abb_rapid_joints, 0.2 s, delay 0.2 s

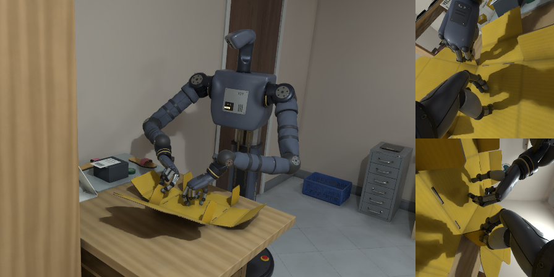R joints 39 32 -55 94 46 -38 -55, 614 -69 72, 72 -2 -70, 4 100 1, 0, tips 15 41 124, 25 53 125, 7 53 126, -10 43 56, -22 41 51. L joints 32 22 -44 91 44 -62 -11, 541 41 18, 3 -2 -100, -62 79 -3, 36, tips 15 -21 124, 24 -72 125, 6 -72 125, -10 -40 66, -21 -39 60. Torso joints 724. Base. Camera 1723 668 661, -86 -43 -27, -46 88 7
T_ROB_R: MoveAbsJ [39.1,32.1,-55.0,94.0,45.8,-37.6,-55.0], vmax, fine, tool0;
T_ROB_R: g_MoveTo 0.0;
T_ROB_R: Set_thumb [14.5,41.4,124.2];
T_ROB_R: Set_index [24.5,52.7,124.5];
T_ROB_R: Set_middle [6.7,53.2,125.7];
T_ROB_R: Set_ring [-10.4,43.0,55.8];
T_ROB_R: Set_little [-21.9,41.5,51.0];
T_ROB_L: MoveAbsJ [32.2,21.6,-44.3,91.3,44.1,-62.2,-11.2], vmax, fine, tool0;
T_ROB_L: g_MoveTo 35.9;
T_ROB_L: Set_thumb [15.0,-21.2,124.2];
T_ROB_L: Set_index [23.5,-72.3,125.1];
T_ROB_L: Set_middle [6.4,-72.0,124.9];
T_ROB_L: Set_ring [-9.9,-40.1,66.0];
T_ROB_L: Set_little [-21.3,-39.1,59.8];
Set_torso [723.6];
Set_base [0.0,0.0,0.0];

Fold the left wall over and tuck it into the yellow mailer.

T_ROB_R: MoveAbsJ [36.9,32.7,-54.9,96.2,42.7,-37.6,-53.4], vmax, fine, tool0;
T_ROB_R: g_MoveTo 0.3;
T_ROB_R: Set_thumb [18.8,76.3,105.3];
T_ROB_R: Set_index [19.4,37.5,116.5];
T_ROB_R: Set_middle [5.0,34.5,114.7];
T_ROB_R: Set_ring [-10.6,43.3,55.6];
T_ROB_R: Set_little [-21.5,41.5,50.9];
T_ROB_L: MoveAbsJ [31.8,21.8,-44.2,91.5,44.2,-61.7,-11.3], vmax, fine, tool0;
T_ROB_L: Set_thumb [15.7,-21.9,125.2];
T_ROB_L: Set_index [23.5,-72.4,125.1];
T_ROB_L: Set_middle [6.4,-72.1,124.7];
T_ROB_L: Set_little [-21.1,-39.1,59.9];
Set_torso [722.6];
